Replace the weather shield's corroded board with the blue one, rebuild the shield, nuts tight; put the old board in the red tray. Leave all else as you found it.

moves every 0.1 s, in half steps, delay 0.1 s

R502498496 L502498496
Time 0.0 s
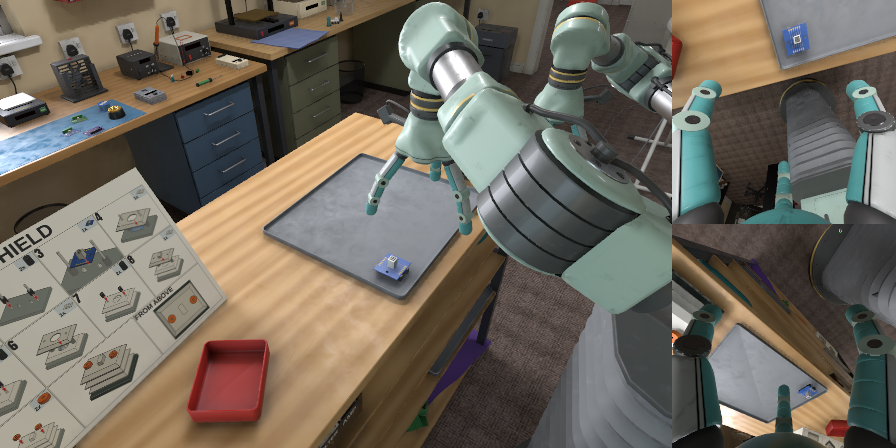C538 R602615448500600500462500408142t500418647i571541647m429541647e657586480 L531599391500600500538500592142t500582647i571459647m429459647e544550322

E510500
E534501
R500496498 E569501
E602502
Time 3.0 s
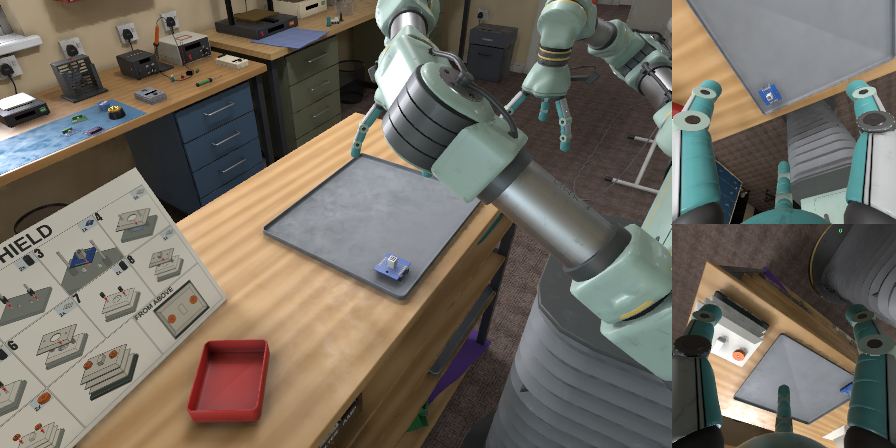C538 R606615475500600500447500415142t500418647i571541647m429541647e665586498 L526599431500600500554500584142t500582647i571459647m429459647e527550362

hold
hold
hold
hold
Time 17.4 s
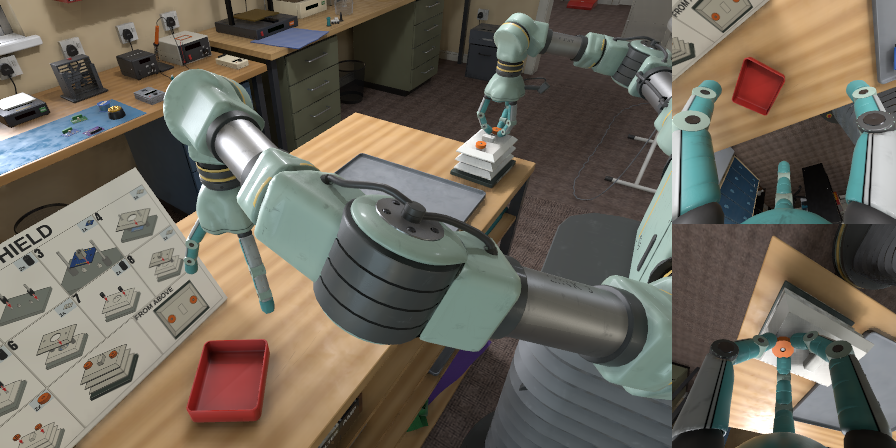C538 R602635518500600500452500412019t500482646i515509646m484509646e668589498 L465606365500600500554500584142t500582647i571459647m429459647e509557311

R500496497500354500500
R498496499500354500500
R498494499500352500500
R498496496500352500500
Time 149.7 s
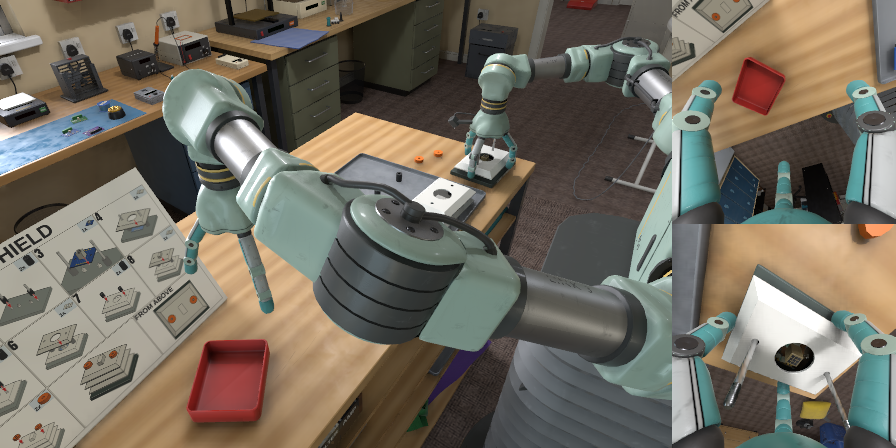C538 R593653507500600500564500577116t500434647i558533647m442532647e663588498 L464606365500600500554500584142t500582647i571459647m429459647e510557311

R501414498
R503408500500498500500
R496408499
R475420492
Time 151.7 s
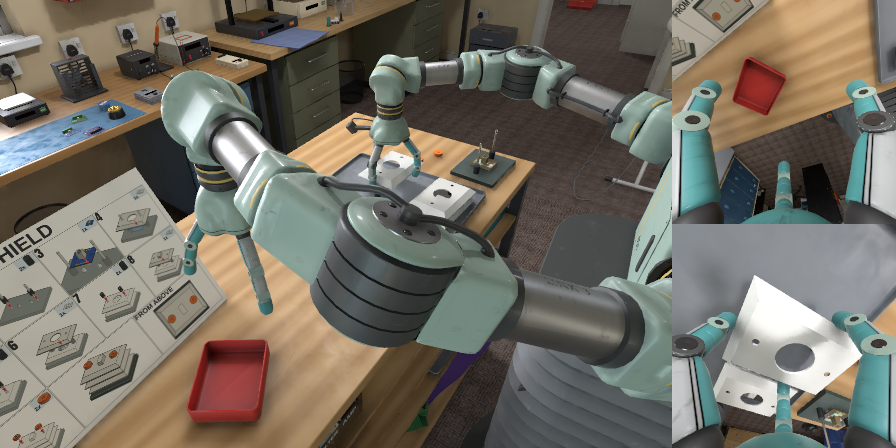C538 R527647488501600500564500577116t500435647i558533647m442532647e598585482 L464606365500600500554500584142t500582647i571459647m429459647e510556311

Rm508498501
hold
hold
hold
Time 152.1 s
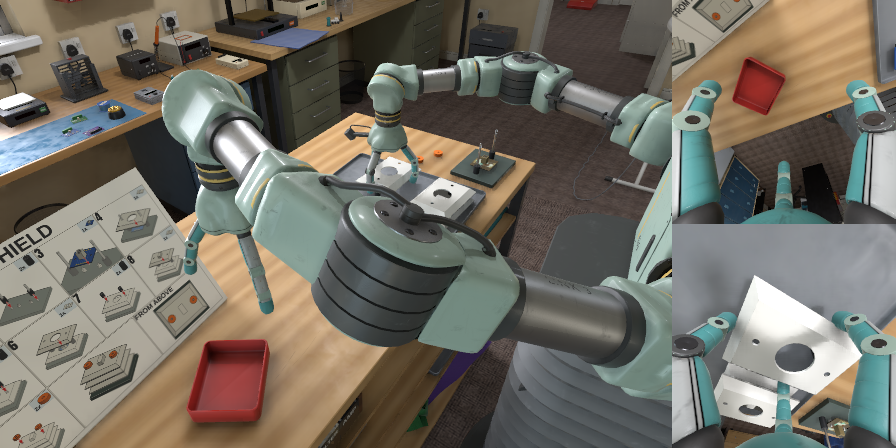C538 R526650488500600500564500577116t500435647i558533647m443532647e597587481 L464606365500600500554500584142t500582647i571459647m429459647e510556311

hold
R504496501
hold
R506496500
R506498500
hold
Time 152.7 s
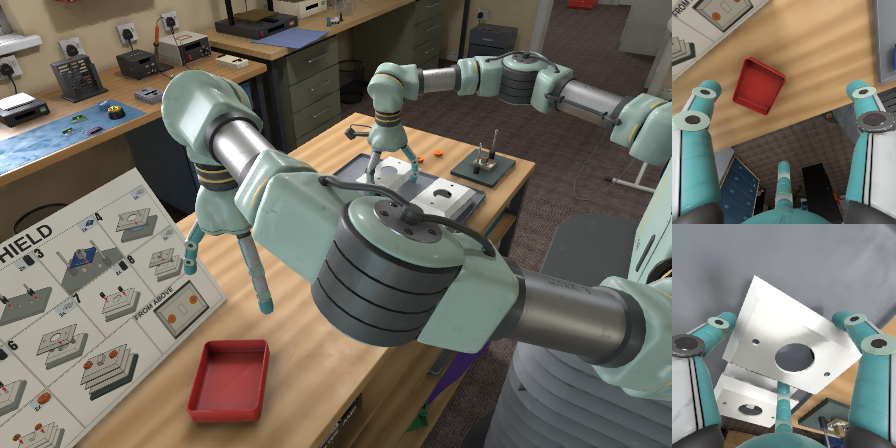C538 R527650488500600500564500577116t500435647i558533647m443532647e597587482 L464606365500600500554500584142t500582647i571459647m429459647e510556311

hold
Rm508499501
R501504498
R501516496
R500526494
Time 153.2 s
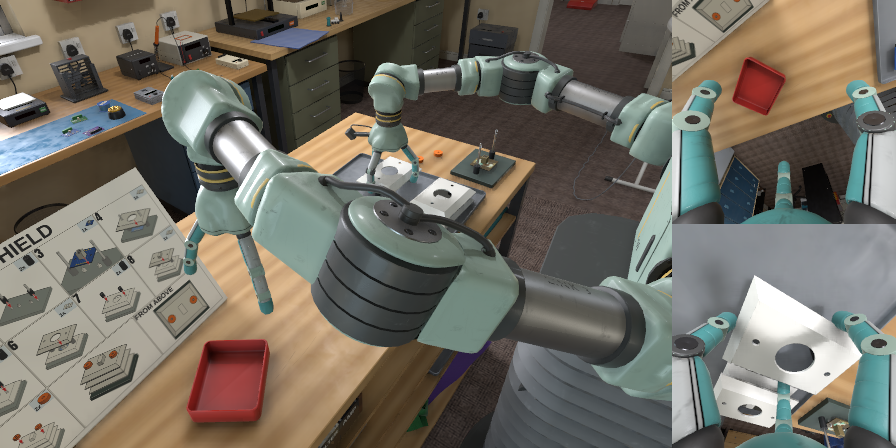C538 R527650488500600500564500577116t500435647i558533647m443533647e598587482 L464606365500600500554500584142t500582647i571459647m429459647e510556311

R501526496i492498501m508498501
R501520496
R503514497
R503508497
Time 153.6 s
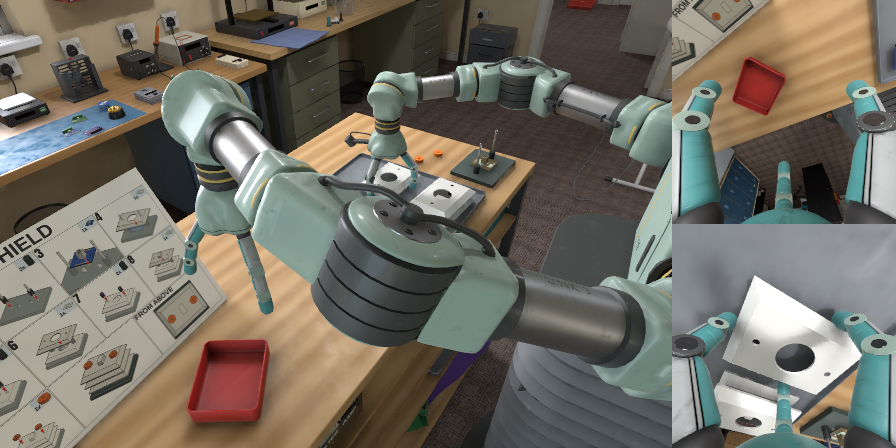C538 R526655487500600500564500577116t500435647i558533647m443533647e597591481 L464606365500600500554500584142t500582647i571459647m429459647e510557311

R503506500
R503504500
hold
hold
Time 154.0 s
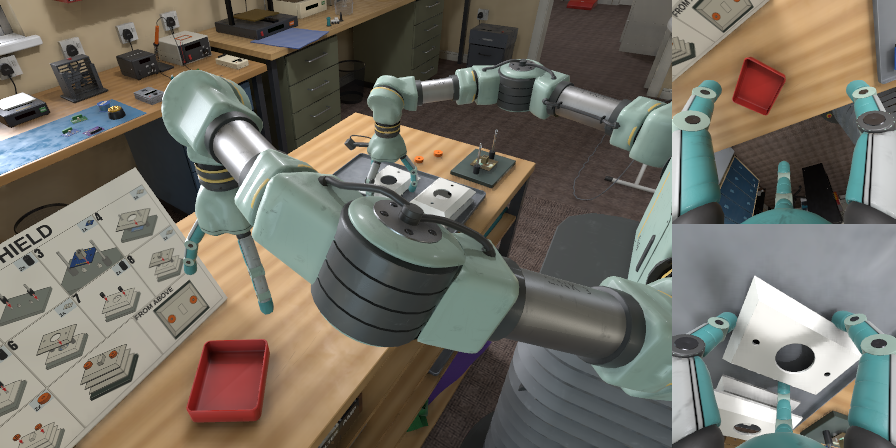C538 R526657487500600500564500577116t500435647i558533647m443533647e597591481 L464606365500600500554500584142t500582647i571459647m429459647e510556311

Rt500501500
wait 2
Ri496499500m504499500
R504496498t500501500i500500501m500500501
R504494498t500499500i501501500m499501500
Rt500497500i502501500m498501500
R503494500t500495500i503502500m497502500
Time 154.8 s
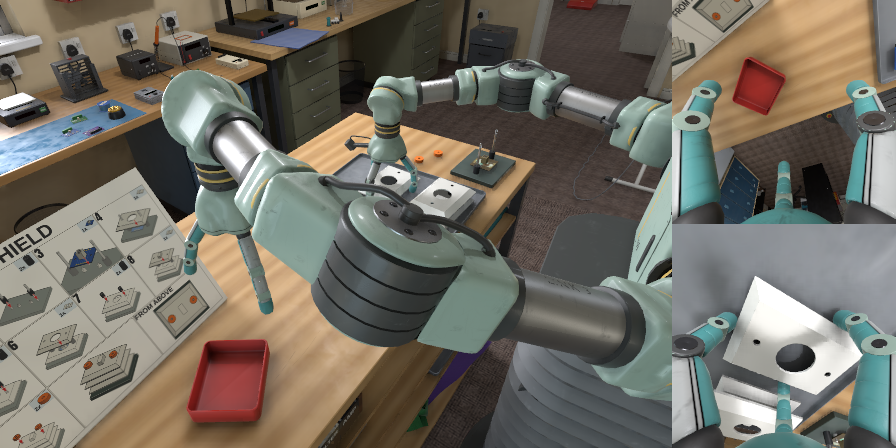C538 R526656487500600500564500577119t500434647i560534647m441534647e597591482 L464606365500600500554500584142t500582647i571459647m429459647e510557311

R503492500t500491500i507504500m493504500
R503486500t500488500i509506500m490506500
R504476498
R503464497t500495500
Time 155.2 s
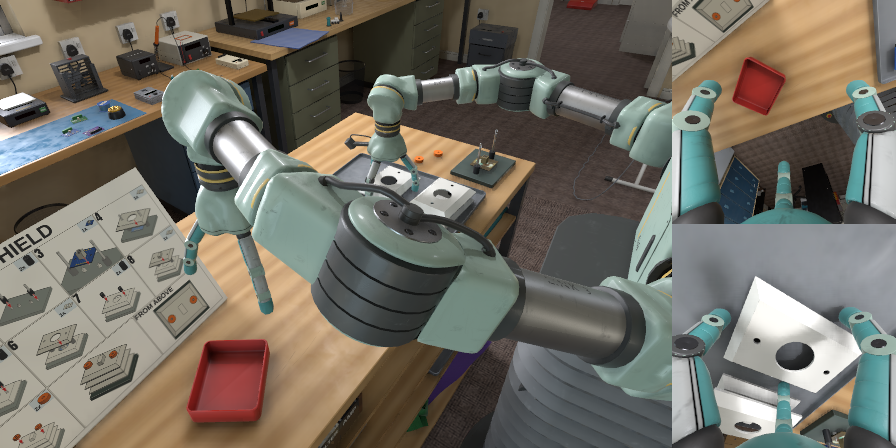C538 R526656487500600500564500577136t500425647i567538647m434538647e597591481 L464606365500600500554500584142t500582647i571459647m429459647e510557311

R501458498
R501468498
R503482500
hold
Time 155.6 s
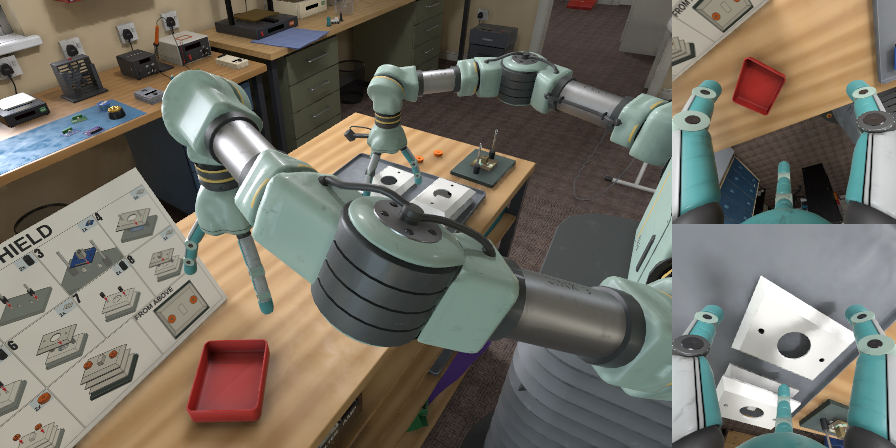C538 R526649487500600500564500577142t500420647i570540647m430540647e597587481 L464606365500600500554500584142t500582647i571459647m429459647e510556311

hold
R507476501500504500500t500504500i497498500m503499500
R519456503500510500500t500511500i490494500m510495500
R545440512500528500500t500511499
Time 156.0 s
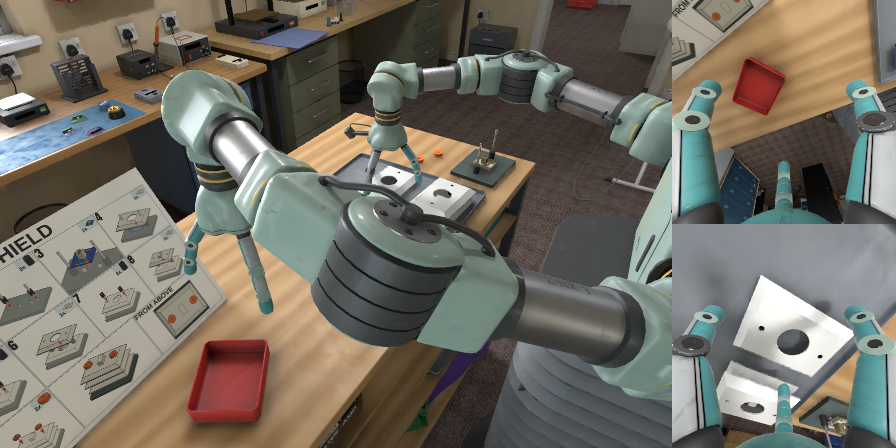C538 R527646488500600500566500575136t500425647i566538647m434538647e598585482 L464606365500600500554500584142t500582647i571459647m429459647e510557311

R573440523500544500500t500509499i491495499m509495499
R597444531500560500500t500506499i491495499m508495499
R606446534500566500500t500505500i491495500m509495500
R610452532498570499500t500505500i490494500m510494500
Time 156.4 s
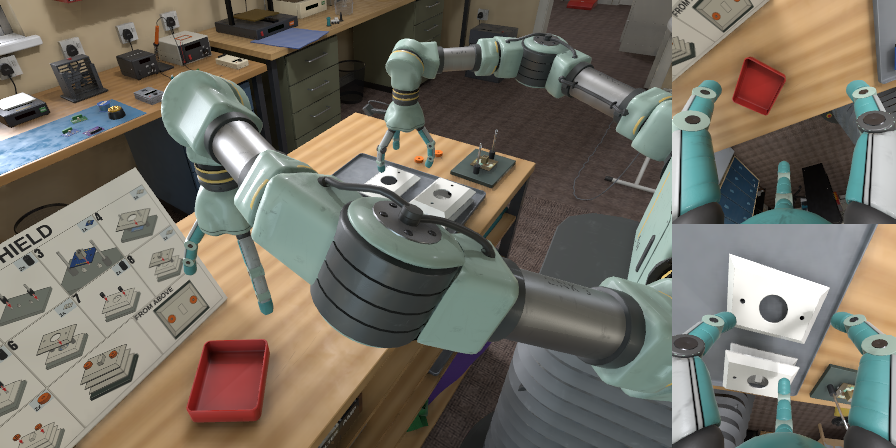C538 R539637492500600500583500555113t500435646i555532647m444532647e608580487 L464606365500600500554500584142t500582647i571459647m429459647e510556311

R609456531498572499500t500506500i489494500m510494500
R609462531498574499500t500507500i490494500m510494500
R609470533500574500500t500508500i490494500m510494500
R612480533500574500500t500508500i490494500m510494500
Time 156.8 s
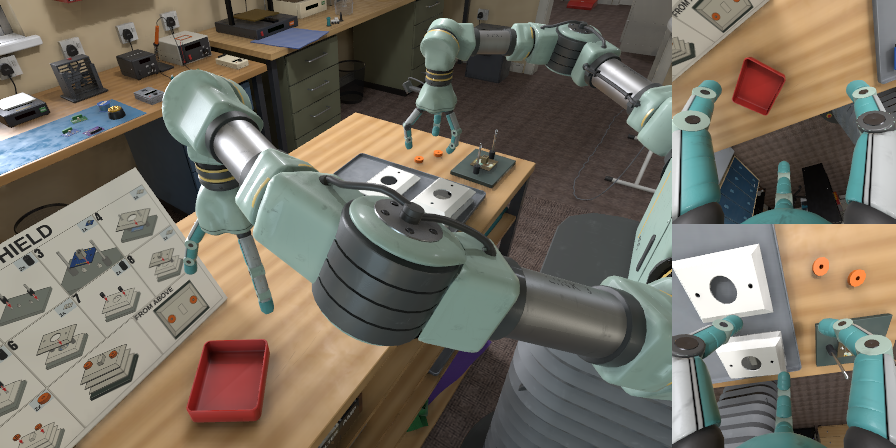C538 R560630499500600500600500508087t500443646i542524647m457525647e631577496 L464606365500600500554500584142t500582647i571459647m429459647e510557311

R614488533500574500500t500509500i490494500m510494500
R617492533498576499500t500509500i489494500m510494500
R614496533498576499500t500511500i489494500m511494500
R604500529498568499500t500512500i489494500m511494500
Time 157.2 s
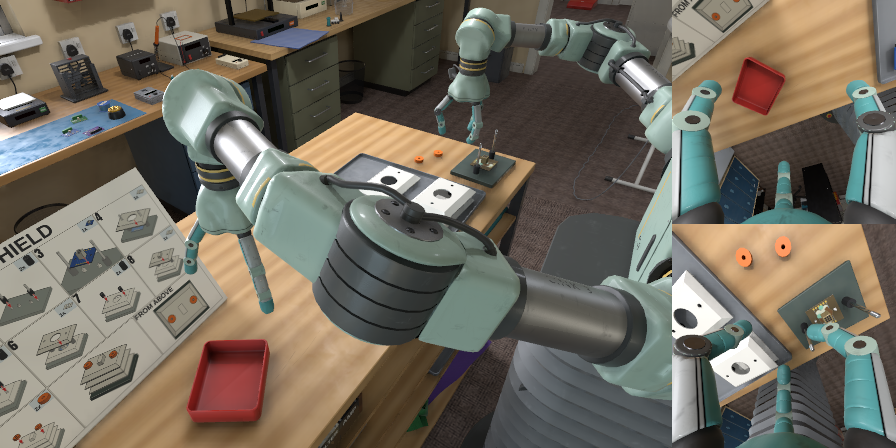C538 R580628505499600500593501463061t500455647i530517647m469518647e650580498 L464606365500600500554500584142t500582647i571459647m429459647e510557311

R588502526500558497500t500512500i495497500m505497500
R564502518501540498500t500512500i496498500m505497500
R539504510501526498500t500512500i498499500
R519502503t500510497i484491494m516491494
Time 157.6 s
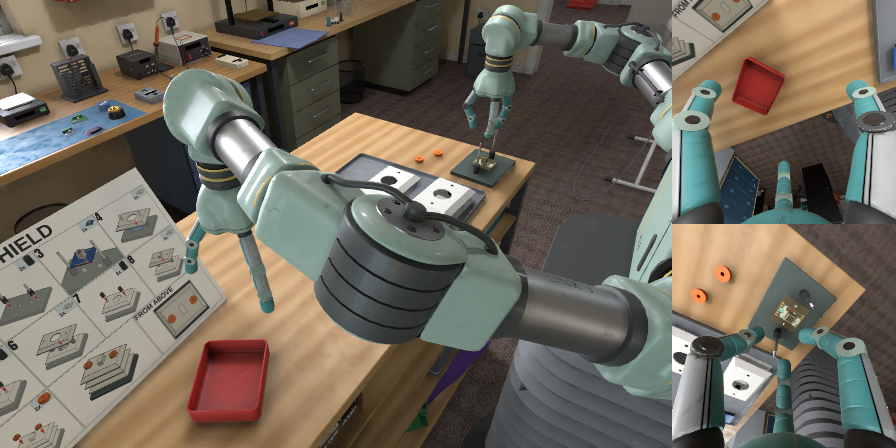C538 R592629509500600500579500439042t500468647i524514647m476514647e660582498 L465606365500600500554500584142t500582647i571459647m429459647e510557311

Rt500502500i499499500m501499500
Rt500501501
R501498498500500500500
hold
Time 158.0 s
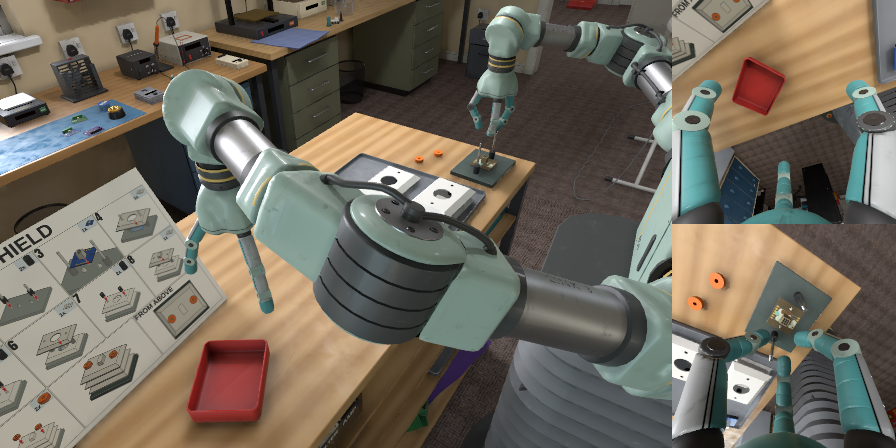C538 R594630510500600500577500436034t500474647i521512646m479512647e663583498 L464606365500600500554500584142t500582647i571459647m429459647e509557311

R501500498
R503518497
R503540497
R503562497
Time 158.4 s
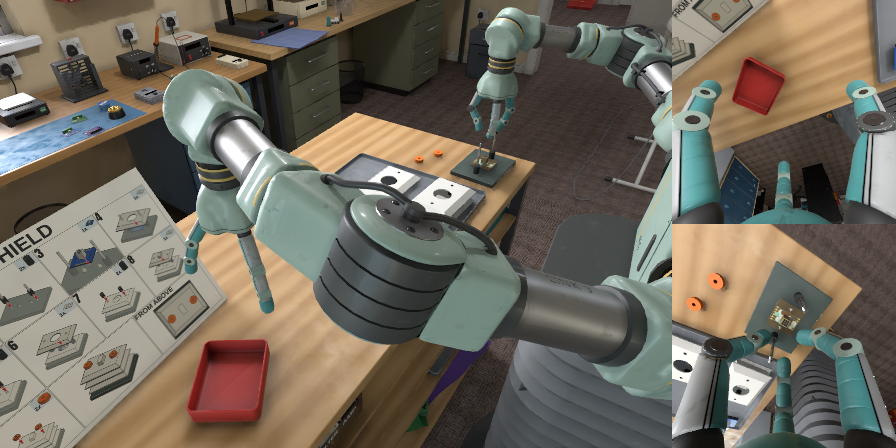C538 R594633510500600500577500436035t500474647i522513647m478513647e663584498 L464606365500600500554500584142t500582647i571459647m429459647e510557311

R503568500
R501566498
R501558498
R500544497
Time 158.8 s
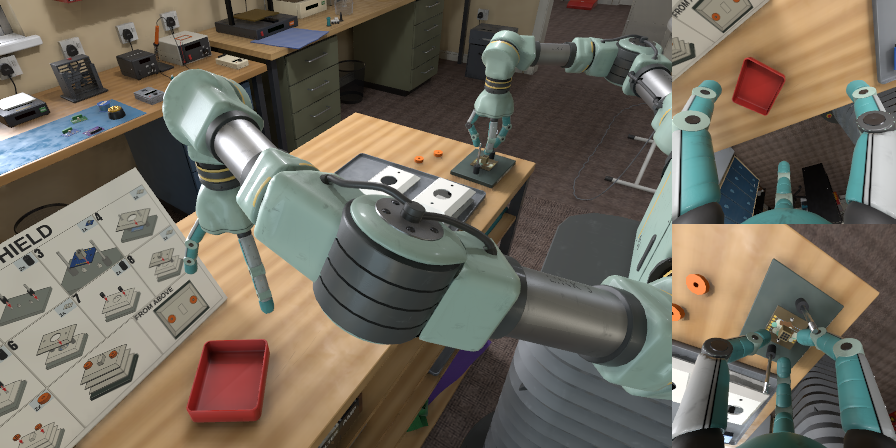C538 R594645510500600500577500436035t500474647i522513647m478513647e664589498 L464606365500600500554500584142t500582647i571459647m429459647e510557311

R500532497
R500522497
R501516498
R501510498
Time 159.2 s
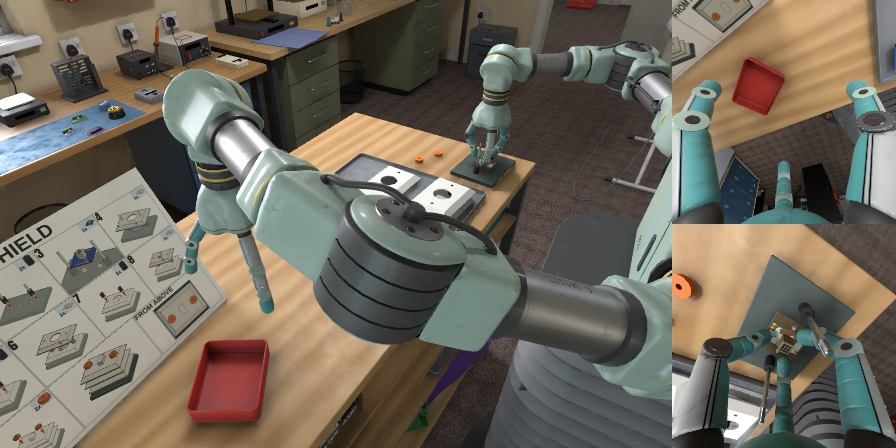C538 R594650510500600500577500436035t500474647i522513647m478513647e664591498 L464606365500600500554500584142t500582647i571459647m429459647e510557311

R501506498
hold
R500500497
hold
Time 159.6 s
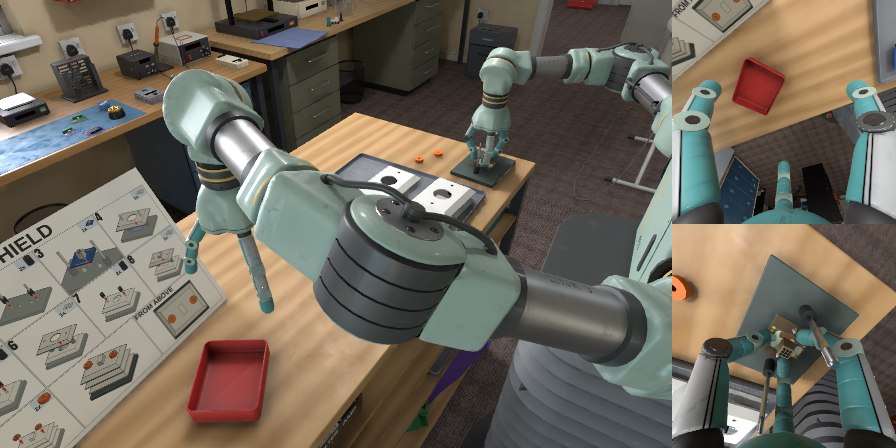C538 R594652510500600500577500436035t500474647i522513647m478513647e664592498 L464606365500600500554500584142t500582647i571459647m429459647e510557311

R500498497
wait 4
R498496496
hold
hold
hold
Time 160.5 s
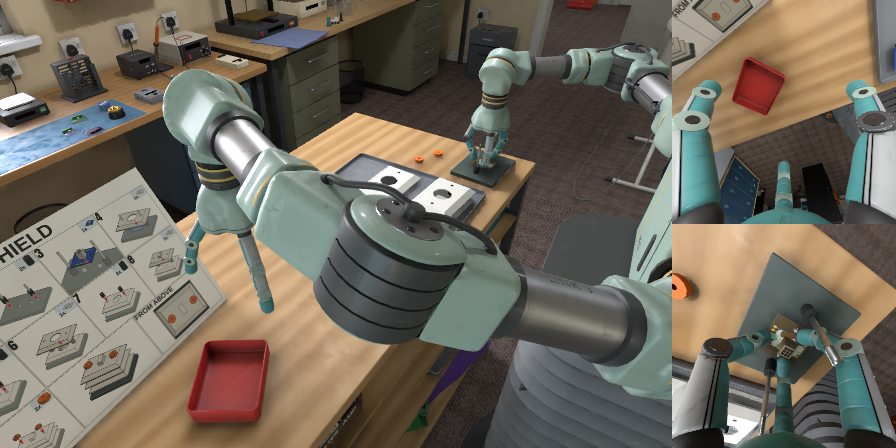C538 R593652510500600500577500436035t500474647i522513647m478513647e663592499 L464606365500600500554500584142t500582647i571459647m429459647e510557311

Rt500505500i496498500m504498500
Rt500506500i495498500m505497500
Rt500506500i495497500
Rt500506500i495497500m505497500
Rt500506500i495497500m505497500
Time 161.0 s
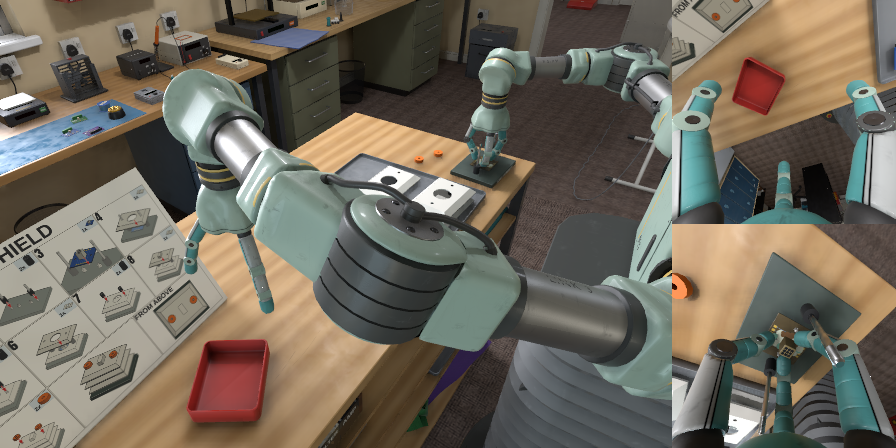C538 R593652510500600500577500436025t500480647i518510647m482510647e663592499 L464606365500600500554500584142t500582647i571459647m429459647e510557311

Rt500506500i495497500m505497500
Rt500506500i495497500m505497500
Rt500506499i499500499
Rt500506499i500500499m501500499
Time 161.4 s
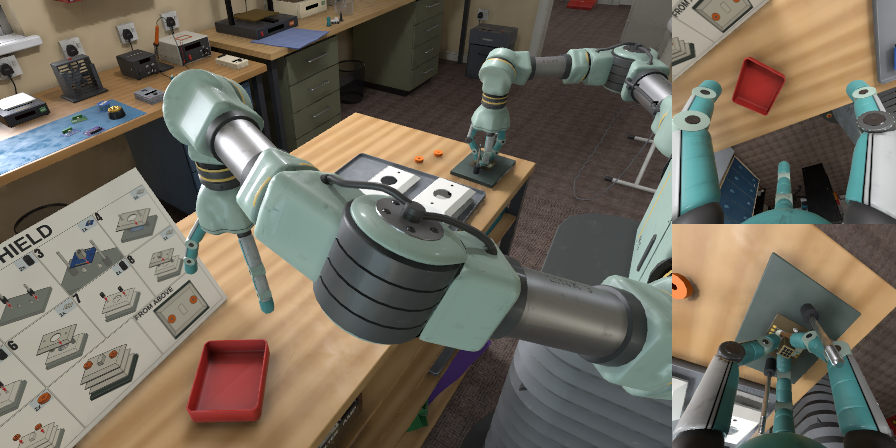C538 R593652510500600500577500436014t500487647i514508647m486508647e663592499 L464606365500600500554500584142t500582647i571459647m429459647e510557311

Rt500502499i496498498m504498498
Rt500504498i490494496m509495496
Rt500504497i488493494m511494494
Rt500505497i489495495
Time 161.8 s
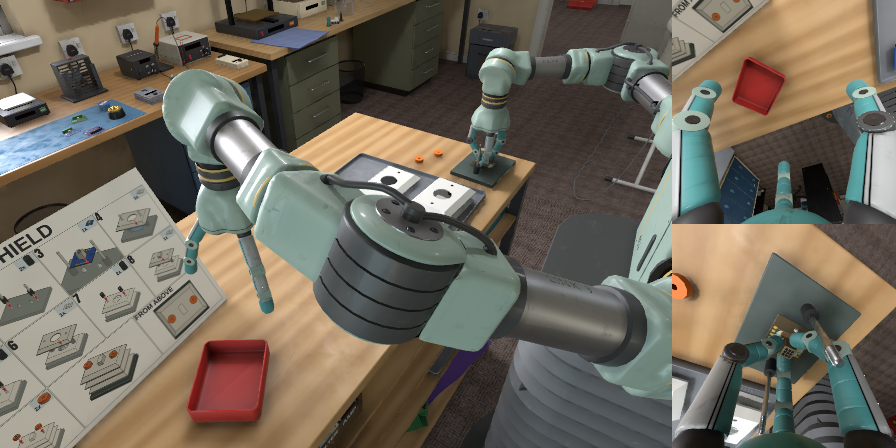C538 R593652510500600500577500436011t500490647i514507647m487508647e663592499 L464606365500600500554500584142t500582647i571459647m429459647e510557311

hold
R503494497
R503474497m510496496
R501450496i489497496
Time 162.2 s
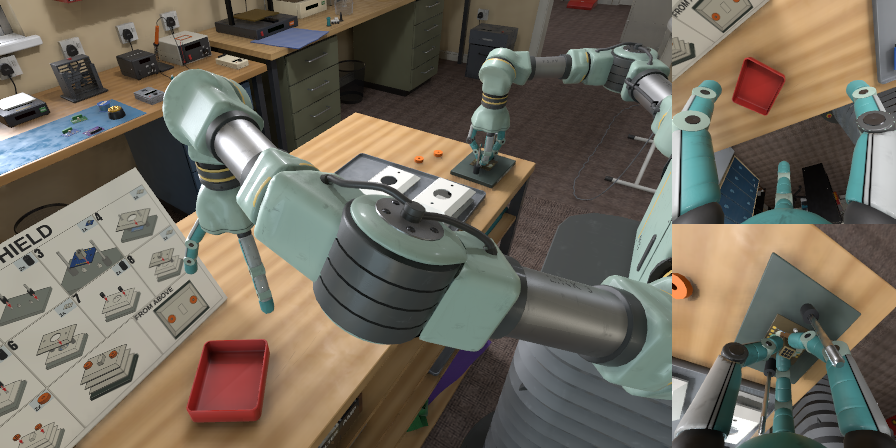C538 R593652510500600500577500436010t500490646i514506647m487506647e663592499 L464606365500600500554500584142t500582647i571459647m429459647e510557311

R501428496
R501416496
R501412496i489496495m511496495
R495412493500498500500
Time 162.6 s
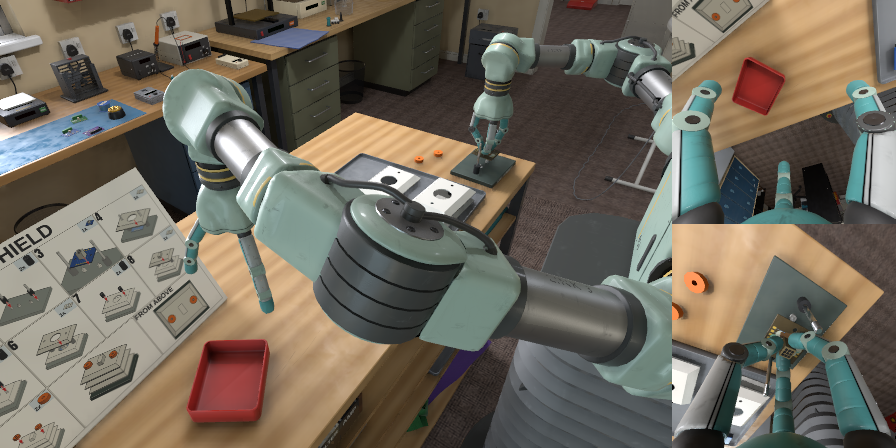C538 R594640509500600500577500436010t500490646i513507647m487506647e663587498 L464606365500600500554500584142t500582647i571459647m429459647e510557311

R471426475500492500500
R441440455500486500500
R408462429500478500500
R387478413498472499500
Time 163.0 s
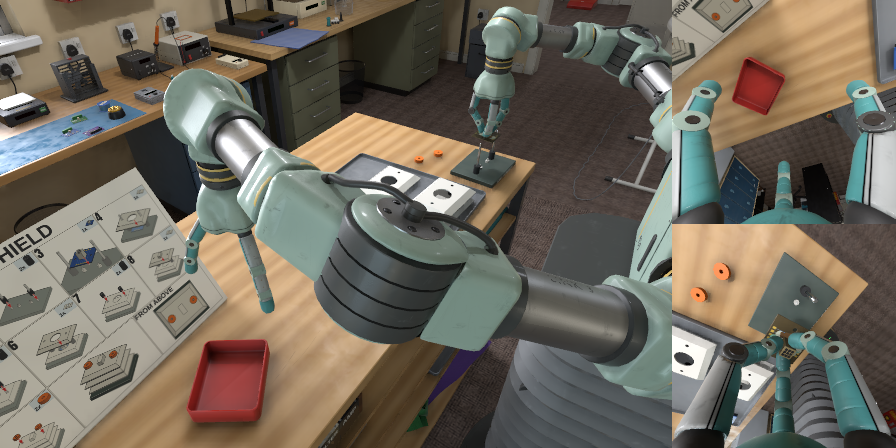C538 R587627505500600500580500440010t500490646i513507647m487506647e655581498 L465606365500600500554500584142t500582647i571459647m429459647e510557311

R378492405498468499500t500504498m512497494
R378496405500468500500
R380496404502468501500
R381496402502468501500
